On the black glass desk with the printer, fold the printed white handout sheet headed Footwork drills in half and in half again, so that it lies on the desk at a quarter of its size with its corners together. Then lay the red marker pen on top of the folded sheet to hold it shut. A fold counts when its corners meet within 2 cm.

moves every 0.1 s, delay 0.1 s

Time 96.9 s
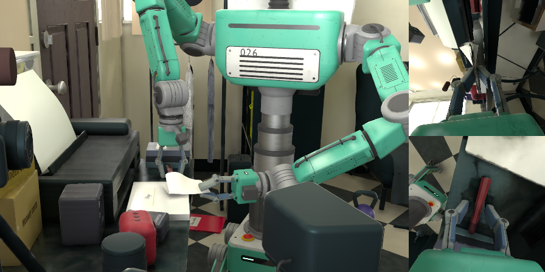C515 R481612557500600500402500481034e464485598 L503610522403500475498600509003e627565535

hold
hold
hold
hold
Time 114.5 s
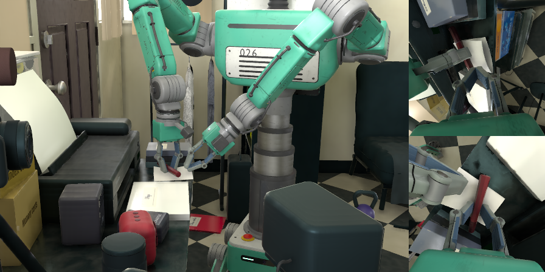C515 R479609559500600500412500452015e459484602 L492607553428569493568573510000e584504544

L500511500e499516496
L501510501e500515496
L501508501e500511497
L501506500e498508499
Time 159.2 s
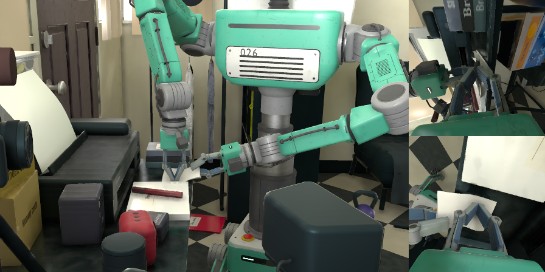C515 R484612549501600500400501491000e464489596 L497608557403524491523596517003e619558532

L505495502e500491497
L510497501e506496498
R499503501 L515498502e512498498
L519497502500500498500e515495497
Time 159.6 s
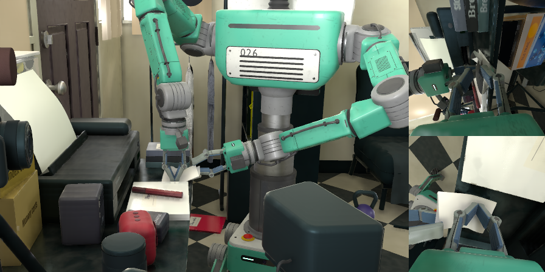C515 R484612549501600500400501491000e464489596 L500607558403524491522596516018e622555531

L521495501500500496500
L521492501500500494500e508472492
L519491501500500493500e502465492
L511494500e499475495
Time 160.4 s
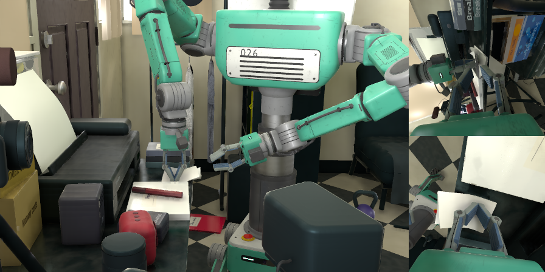C515 R484612548500600500400500491000e464489596 L511604558406533491531594517018e625542528

hold
hold
L499498501
hold
L499499500
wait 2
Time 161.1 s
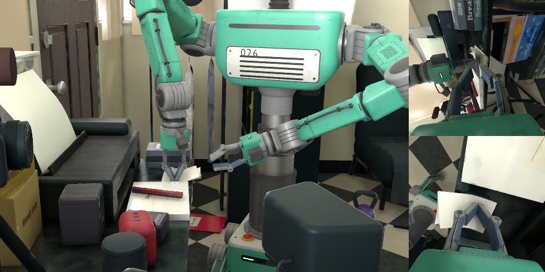C515 R484612548500600500400500491000e464489596 L511604558406533491531594517018e625542528

R499502501 L501494486511495491527
R499501501 L503489471522490483500
R498501502 L504486465526488480500
R497502503 L504488467526488479500
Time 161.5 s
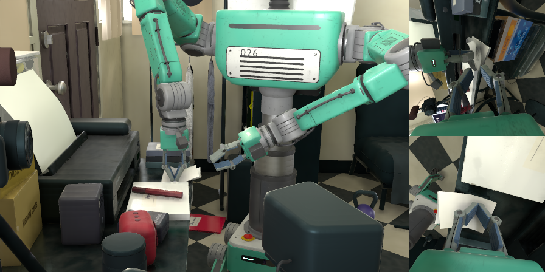C515 R484611548500600500400500491000e464489596 L512601548415552492544578544031e622524527

R496502505 L502487467526488479500
R496501506 L499488469524489481500
L498491480515493488500
L499495494505497495500
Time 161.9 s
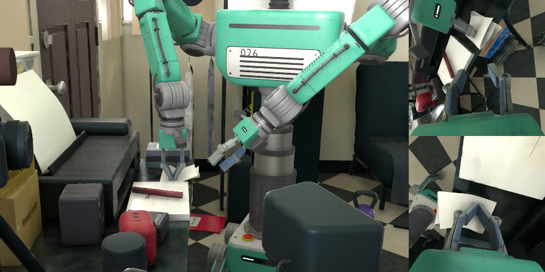C515 R482611550501600500400500491000e463489597 L513597536431573502551547572045e610498534

Le491493505
L501499501
Le495498502
hold
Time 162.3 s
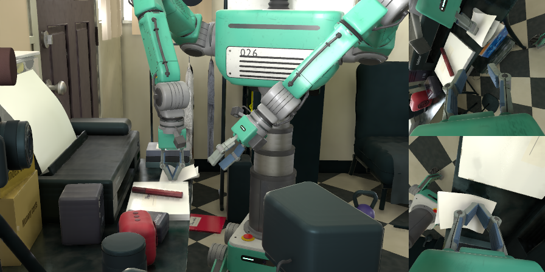C515 R482611550500600500400500491000e463488597 L513597535432573501551546573045e608495536

Le495498502
hold
Le495499502
hold
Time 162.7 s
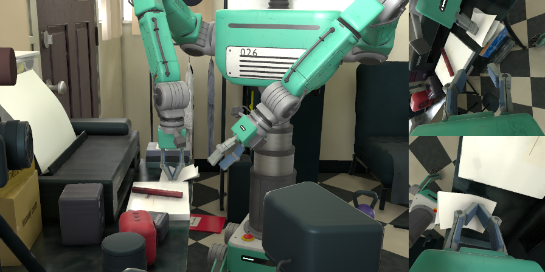C515 R482611550500600500400500491000e463488597 L513597535432573501551546572045e606494537

Le495500502
Le495497503
Le493497504
L499499500500499500497e493498503
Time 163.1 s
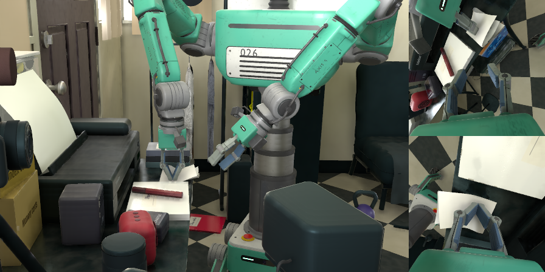C515 R482611550500600500400500491000e463488597 L513597535432573501551546572045e604491539

R498502503 L495498491503495495500
R496502505 L489497477507490488500e503518491
R495502507 L483498470509487484500e496523492
R495502507 L479501469507486484500e480523499
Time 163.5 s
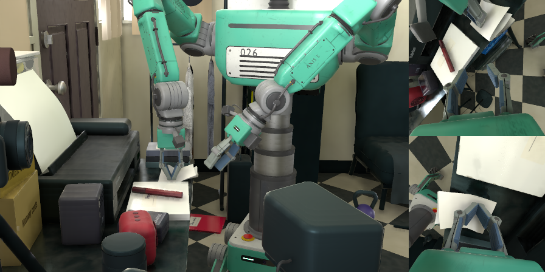C515 R481612551500600500400500491000e463488597 L508597527444583500547532582042e602496538

R495501507 L474501473506486484500
R496502506 L473502472506486484500
R497502505 L474501473505487485500
L477502475504487486500
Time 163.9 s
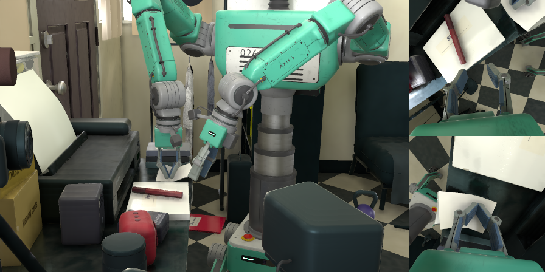C515 R480612553500600500400500491000e462487598 L497598514465594499535514593042e586506541

L482500483503490490500
hold
L499499499500499499500
hold
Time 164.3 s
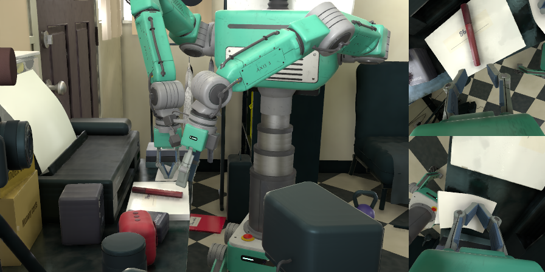C515 R479611553501600500400501491000e462487598 L493598509474597500527507596042e577514545

L501499501
hold
R500501503 L500502501500500500492
R499501505 L499510500501500499500
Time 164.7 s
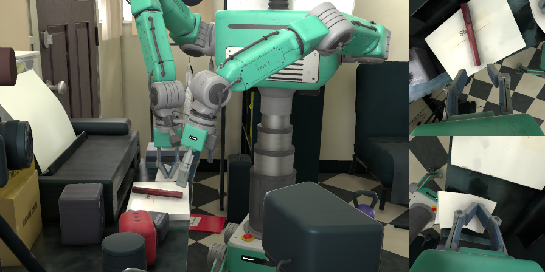C515 R479611553500600500400500491000e462487598 L492599509474597500527507596042e577515545

R498501507 L497514500
R497501509 L497514500501499499500
R496501511 L498511501501499499500
R496502511 L500507502501500499500
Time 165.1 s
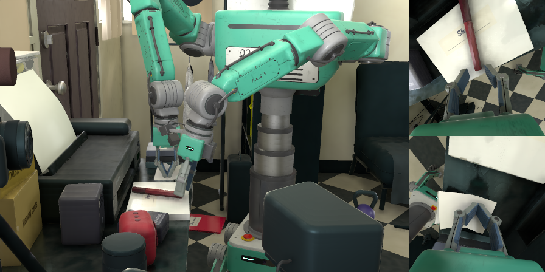C515 R478611556500600500400500491000e461486600 L491605509476597502527505596034e573522547

R497502510 L501503501
R498501509e495502501 L501502501
R499501507e495503500
L501498501500500500500
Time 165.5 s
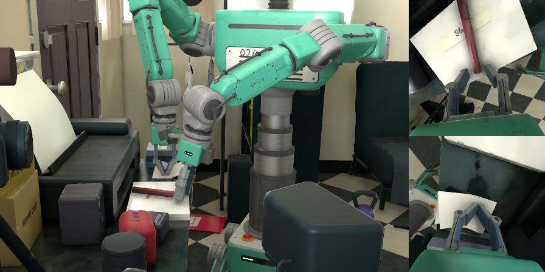C515 R477611559501600500400500491000e460484601 L491607509477597502527504596034e573524548

L502498501
hold
L502498500500500500466
hold
hold
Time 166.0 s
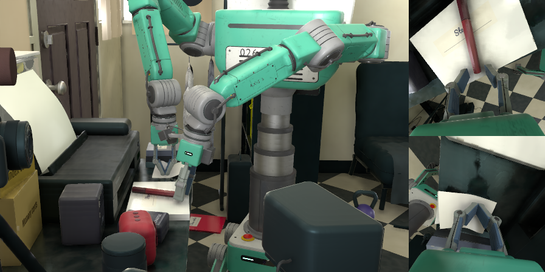C515 R477611559500600500400500491000e460484601 L491607509477597503527504596034e573524548

hold
L501499501
hold
hold
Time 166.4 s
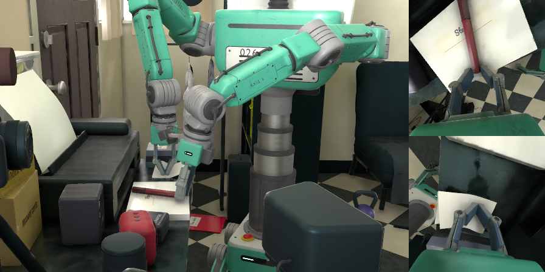C515 R477611559500600500400500491000e460484601 L491607509477597503527504596016e573524548

hold
L502497501500500501500
L502493501500500502500
L504487501501500503500
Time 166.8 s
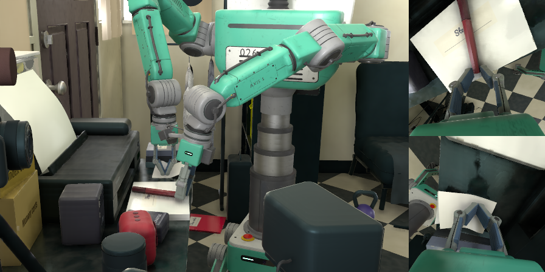C515 R477611559500600500400500491000e460484601 L491606509476597503527504596016e574523547

L509482502502500504500
L513480504503500504500
L517480506503500504500
L515485506502500503500
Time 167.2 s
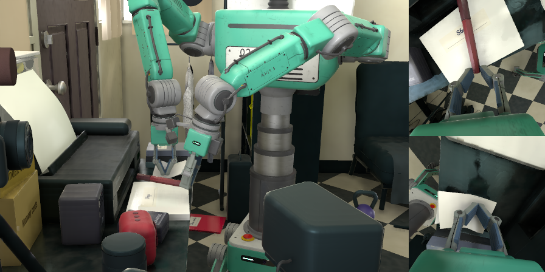C515 R477611559500600500400500491000e460484601 L495599510470595506527503596016e582513542

L508492504
hold
hold
hold
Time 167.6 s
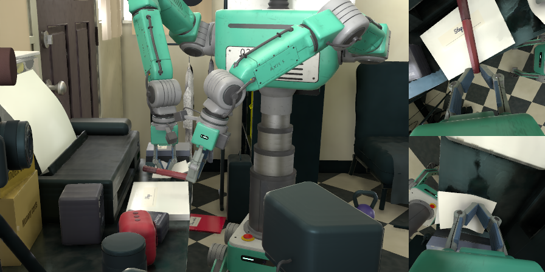C515 R477611559500600500400500491000e460484601 L497597511469595506527502596016e584510541

hold
hold
L503499501
hold
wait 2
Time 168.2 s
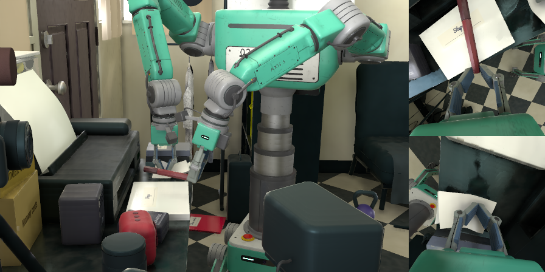C515 R477611559500600500400500491000e460484601 L498597511469595506527502596016e585510541

Le502509497
Le505514494
Le507517492
Le508518492
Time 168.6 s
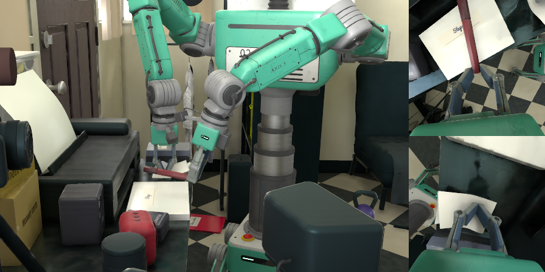C515 R477611559500600500400500491000e460484601 L498597511469595506527502596016e587513539

Le507519493
Le508520494
L510498508501500501500e516509491
L527499522e531492487
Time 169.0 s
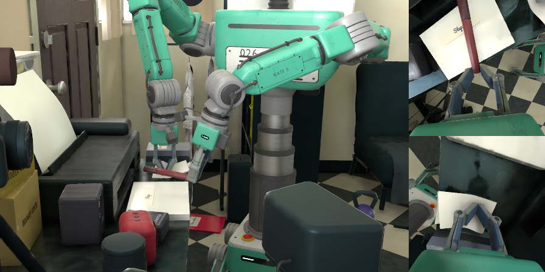C515 R477612559501600500400501491000e460484601 L499597513469595507527502596016e593519536

L539497532501499501500e539479487
L543498536e538476491
L539499538502499500500e530479495
L532500540502498499500e520479500
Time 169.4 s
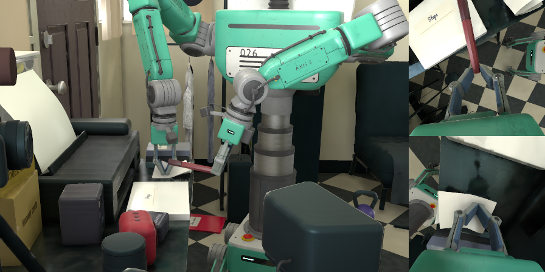C515 R477611559500600500400500491000e460484601 L516597527467594507525501597016e609507532

L524500544502496499500e507476505
L516501549501494500500e495473510
L509501552500493500500e482471515
L506502553500493500500e473470521
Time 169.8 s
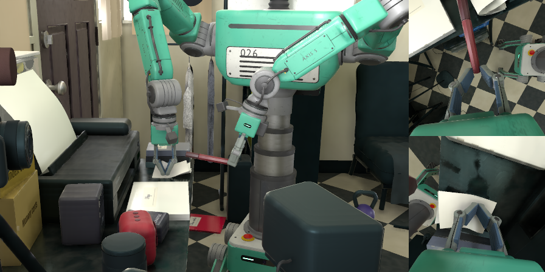C515 R477611559500600500400500491000e460485601 L523598548466594505517501599016e608494537

L502502550501493500500e468473524
L496502543501493500500e467482523
L484502530500493500500e468494518
L472503517500494500500
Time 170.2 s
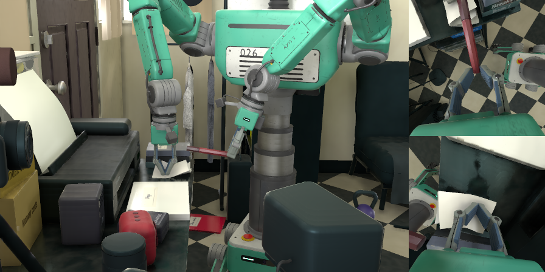C515 R477611559500600500400500491000e460485601 L520599566466594502507501600016e593485547

L466503507501495500500
L466503503
L467502501
L469502501e483521501
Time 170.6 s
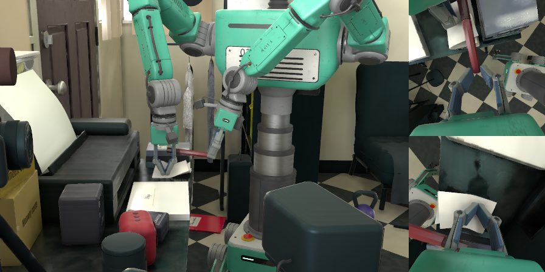C515 R477611559500600500400500491000e460485601 L505601567467594501502499600016e583492549

L477501501e487517501
L490500500e494509500
Le499503499
hold
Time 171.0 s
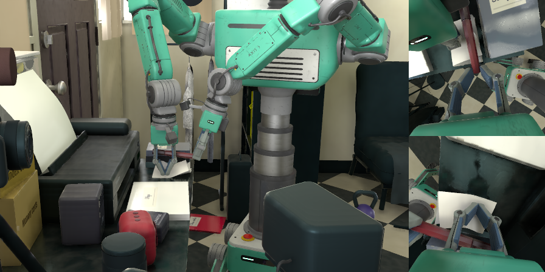C515 R477611559500600500400500491000e460484601 L499602567466594501502500600016e580495550

hold
R500501504 L501502502500499500500
R500501507 L501505504499498499500
R500502508 L500507505499498499500
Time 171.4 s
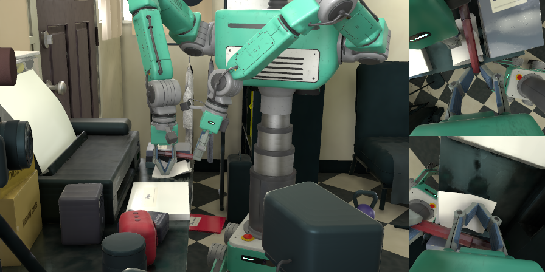C515 R476611560500600500400500491000e460484601 L499603568467594500501500600016e578495551

R500501507 L500507505
L501508505500499500500e496508500
L502508505500499500500
L501506505500499499500
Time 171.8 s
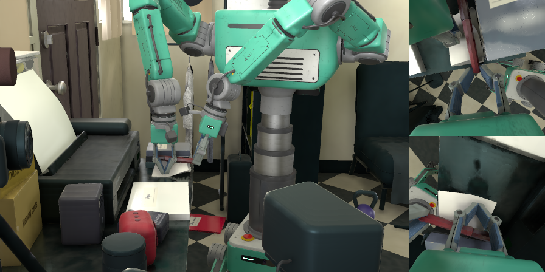C515 R476611562500600500400500491000e460483601 L499607570467594500499500600016e575497552

L501505505
L501505504500499500500
L501504504
hold
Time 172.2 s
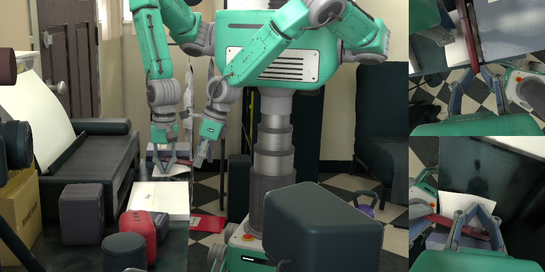C515 R476611562500600500400500491000e460483601 L499609571467595499498500600016e574497554

hold
L501502502
hold
hold
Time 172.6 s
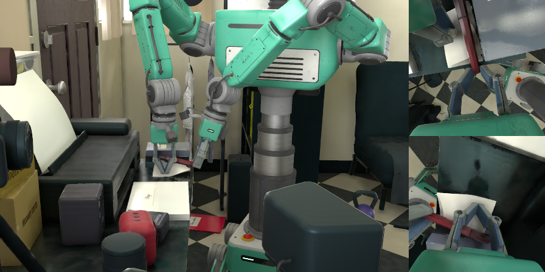C515 R476611562500600500400500491000e460483601 L499609571467595499498500600016e573497554

hold
hold
R501498501 L501500501500500498500
R501495501 L500500501500500497500
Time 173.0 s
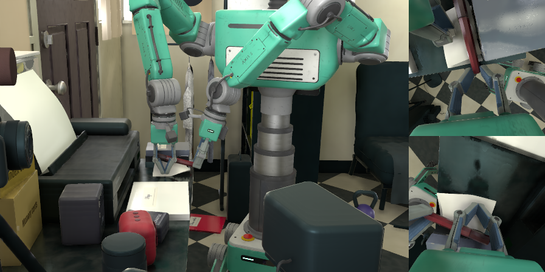C515 R476611562500600500400500491000e460483601 L499609572468595499498500600016e573498554

R501494501 L500500501500500496500
R501493501 L501500501501500495500
R502492501 L501499500500500494500
R502492501 L501499500500500494500
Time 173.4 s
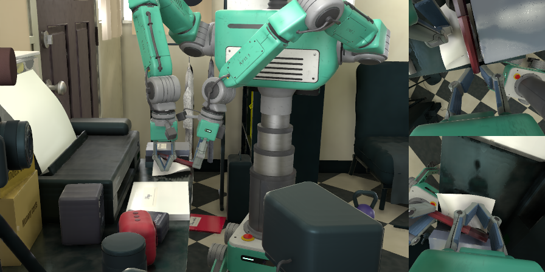C515 R476609562500600500400500491000e460481603 L498609572475597499498500600015e573500553

R501494501 L501499501500500496500
R501496501 L501499501500499497500
hold
hold
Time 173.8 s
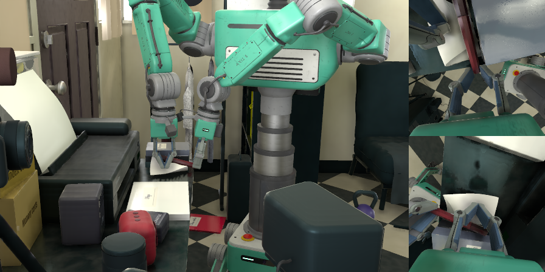C515 R476607562500600500400500491000e460480603 L498610572480598499498500600015e572501554

L501498500500500500500
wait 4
R502498500 L501499500
hold
hold
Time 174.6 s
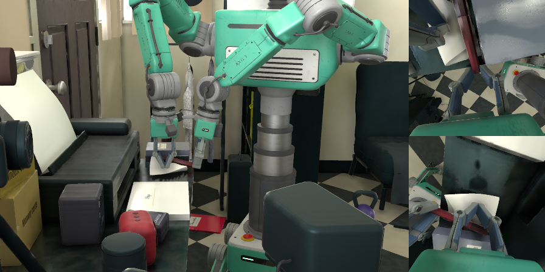C515 R476607562500600500400500491000e460480603 L498609572480598500498500600015e572502553

hold
R501499501
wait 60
R501504501 L501498501500500501500
R502509501 L501498501500500502500
R502510500 L501496500500500504500
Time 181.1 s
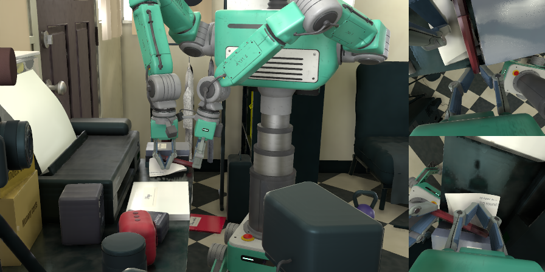C515 R477610562500600500400500491000e460482602 L498609572478598500498500600015e572501553

R501508499 L502493500500500505500
R502505499 L502490499500500504500
R503502497 L501489497
R506502496 L501491496500499500500
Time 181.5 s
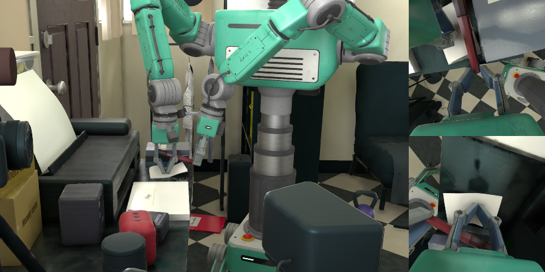C515 R477611561500600500400500491000e461483601 L499606571473596499498500600015e574498553

R508502496500501500500 L501493495500499498500
R509502497500502500500 L501495495500500497500
R509502498500502500500 L501497495500500497500
R507502500 L501498496500500497500
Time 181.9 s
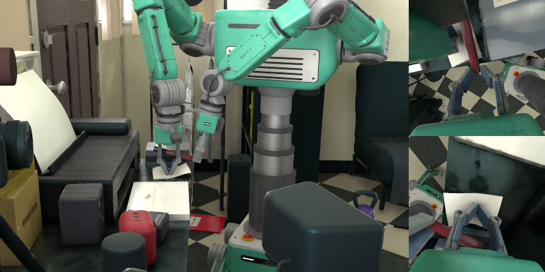C515 R480611560500600500400500493000e464484599 L499604569477597499497500600015e575498552

R505502501
hold
hold
hold
R500501501500503496500
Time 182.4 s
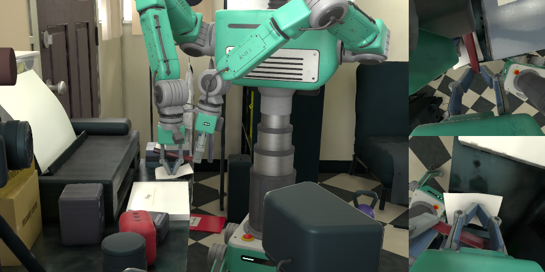C515 R481611560500600500400500493000e465484599 L499604568479598499497500600015e575499552

R498501502501506492500 L501499500500501500500
R496501503501508490500 L500500501500501499500
R496501503501509489500 L500501501500501499500
R497501504502508489500 L501502501500501498500
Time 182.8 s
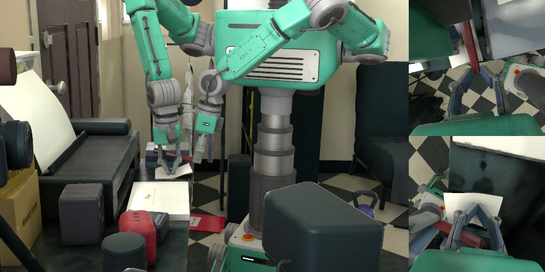C515 R480611560512599501401512502000e452488604 L499605568479598500498500600015e575499552

R497500504502506490500 L501504501500501497500
R498501503501504493500 L500506501500501497500
R499501502500502496500 L501507501500501497500
L501506500500501497500
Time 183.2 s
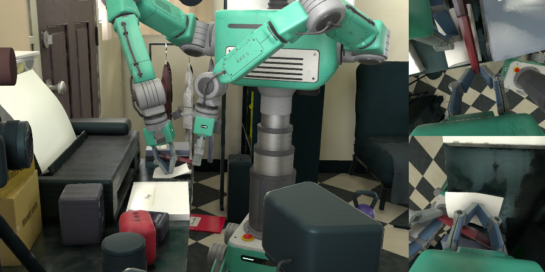C515 R479611561524597501403524510000e442492608 L498607568484599500500500600015e573503552

L501505500500501497500
L501504500500500498500
L501503500499499499500
L501501500499499499500e499506499
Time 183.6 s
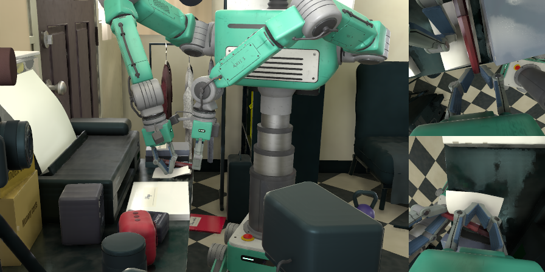C515 R479611561525597501404524510000e442492608 L498610569487599500501500600015e571505553

hold
hold
hold
hold
